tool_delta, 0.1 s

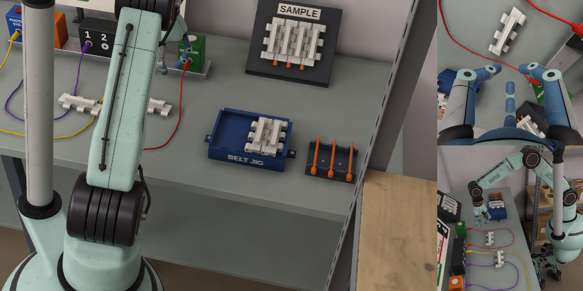R -92 929 1235, -1 100 -2, 28 2 96, 35, tips 0 -26 147, 22 13 146, -22 13 146. Base. Camera 1054, 3 70 71, 100 -4 0

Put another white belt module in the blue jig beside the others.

R499501501i500500500m500500500 B457507500
